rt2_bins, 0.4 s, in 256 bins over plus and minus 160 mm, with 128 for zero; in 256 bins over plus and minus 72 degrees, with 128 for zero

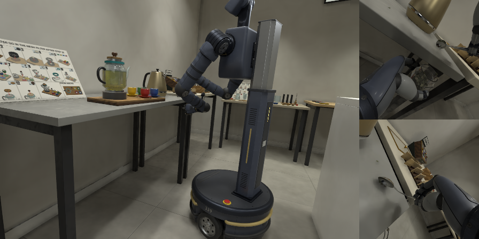R 537 -125 863, 17 -51 -84, 79 -44 43, 0, tips 13 42 124, 23 52 124, 6 54 126, -10 43 56, -22 42 51. L 491 -83 720, 67 -70 -26, -72 -69 0, 56, tips 15 -11 125, 24 -82 125, 7 -83 126, -10 -43 56, -22 -41 51. Base. Camera -559 1161 931, 67 -72 -19, -72 -69 7

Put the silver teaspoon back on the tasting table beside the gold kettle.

0 128 128 128 128 128 128 255 128 128 128 128 128 128 128 127 128 128 128 128 128 128 128 128 128 128 128 128 128 146 128 128 128 128 128 128 128 128 128 128 128 128 128 128 128 128 128 128
